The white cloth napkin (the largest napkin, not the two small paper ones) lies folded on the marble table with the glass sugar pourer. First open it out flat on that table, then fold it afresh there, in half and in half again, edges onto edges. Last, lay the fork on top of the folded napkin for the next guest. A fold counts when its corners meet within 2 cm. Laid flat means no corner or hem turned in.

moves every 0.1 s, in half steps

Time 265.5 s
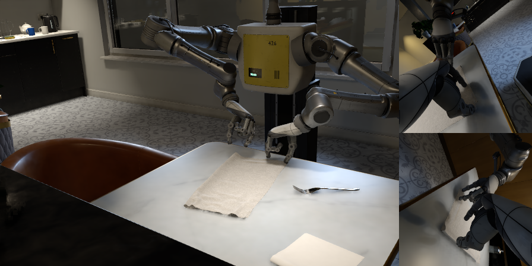C519 R528633599470581450584499446028t514520634i516582636m507547580r489543571e457539662 L560643585484599506587516453030t513481634i516417636m507453580r489456571e673603588

R499498502 L506506513
hold
L502506507t500502500
Lt500503500
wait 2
R501502503500498500500t501503500i500496500 L502500505t500498500i500505499
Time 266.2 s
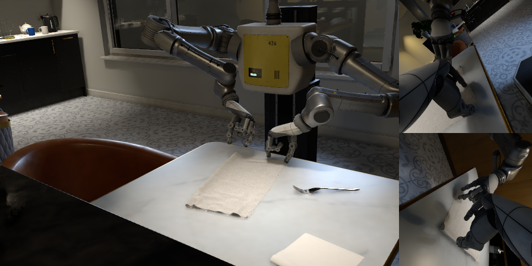C519 R527633599470581450584499447028t514520634i516582636m507547580r489543571e457539662 L560644586484599506587516453030t513481634i516417636m507453580r489456571e673603588

R503506503498496499500t501505500i500494500 L500494504t501496500i500506499
R504512506496494499500i500494500 L493488506498496495500i500505500
R506516507494492498500t501504500i500496500 L483484506493492485500t501496500
R506520507494492498500t500504499i500495499 L477492509489490479500t500496500i500504500
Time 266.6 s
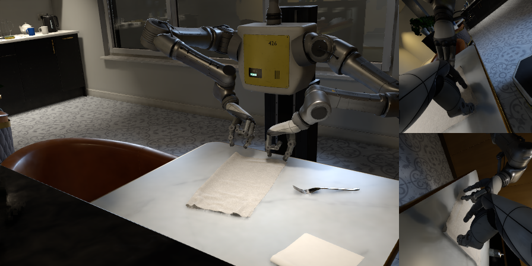C519 R529636600472580447587497450020t514525634i517575636m507547580r489543571e455542662 L559642586489599504589511455024t514477634i516422636m507453580r489456571e671602586

R507520505494492498500t501513497i501487497m500500498r500501498 L476502506491490479500t500501500i500501500
R507516505496494499500t500501500i499500500m500500501r500501500 L485506505494494489500t500499500i500503500
R505510504496496499500i499504501m500500501r500500501 L495506502i500499500
R503504503 L501504503498500499500t500499500
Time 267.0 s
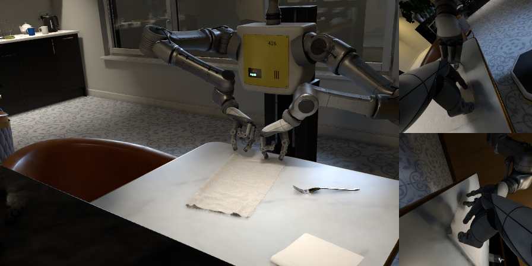C519 R530639600475579444589495454014t515529634i516572635m507547580r489544571e454548663 L556643587499600499591501459021t514476634i517424636m507453580r489456571e665604583

L501500503
hold
hold
L499508502t500497500i499503500
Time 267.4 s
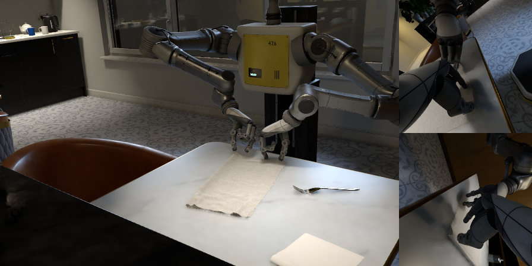C519 R530639600476579443589494454016t515528634i516573635m507547580r489544572e453548663 L556643587499600498591500459021t514476634i517423635m507453580r489456571e665604583

L499516502t501496500i500505500
L497514503t501496500i500505500
L496510505t501496500i500505500
L494512504i500505500
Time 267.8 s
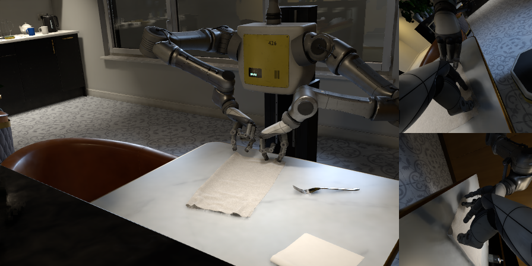C519 R530639600476579443589494454016t515528634i516573635m507547580r489544572e453548663 L556645587498600498591501459015t515472634i516429636m507453580r489456571e664605583

L494512504t501496500i500505500
L496512505i500505500
L496512505t500496500i500505500
L495512507t501496500i501505500
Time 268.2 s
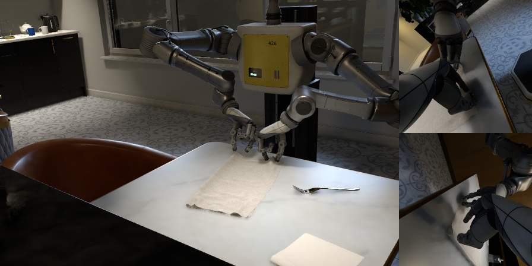C519 R530639600476579443589494454016t515528634i516573635m507547580r489544572e453548663 L554645587498600498591501459010t515470634i517434636m507453580r489456571e663606583

L495512507t501495500i501505500
L495510507t501495500i501505500
L495510507t501495500i501505500
L496508505t501495500i501505500
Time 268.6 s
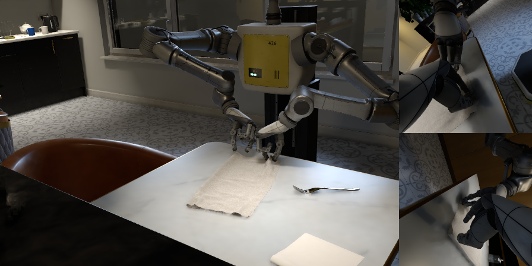C519 R530639600476579443589494454016t515528634i516573635m507547580r489544572e453548663 L553645588499600498591500459003t516466634i518441636m507453580r489456571e662607582

L498508506t501495500i500505500
Lt501495500i500505499
Lt501495500i501505499
Lt501495500i501504499
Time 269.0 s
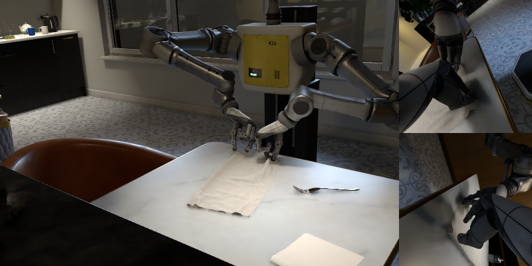C519 R530639600476579443589494454016t515528634i516573635m507547580r489544572e453548663 L553645588499600498591500459000t516462635i518445636m507453580r489456571e661607582

L499508504t501491497i502509497m500500499r500500499
Lt502481493i503519492m500500496r500500497
R501502503 L500508504503500503500t503473489i505527487r500500497
R506506502 L501506503505500508500t503473489m500500497r500500497
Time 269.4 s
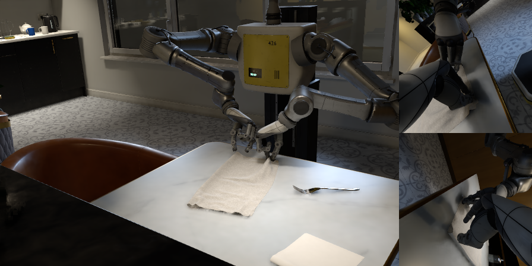C519 R530640600476579443589494454016t515528634i516573635m507547580r489544572e453549663 L553645588498600499591502459000t517461634i518446635m507453576r489456568e662607582

R509512504 L504504501508500518500t503473489m500500497r500500497
R509518504 L506502500512500526500t503472489i505526487m500500497r500500497
R506518502499500502500 L506502500512500526500t503472489m500500497r500500497
R502512501 L504502501510500519500t503472489m500500497r500499497
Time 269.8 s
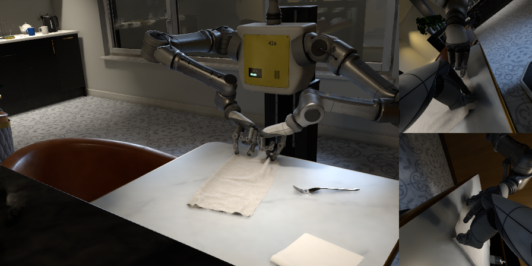C519 R532643600475578443589495454016t515528634i516573635m507547580r489544572e454552661 L553644588482598506590518460000t517461635i518447635m507453573r489456564e668608587

R499506502 L502502501506500511500t503472489m500500497r500499497
L499502502502500505500t503472489m500500497r500499497
Lt503472489m500499497r500499498
Lt503472489
Ri500499500 Lt503472489r500499499
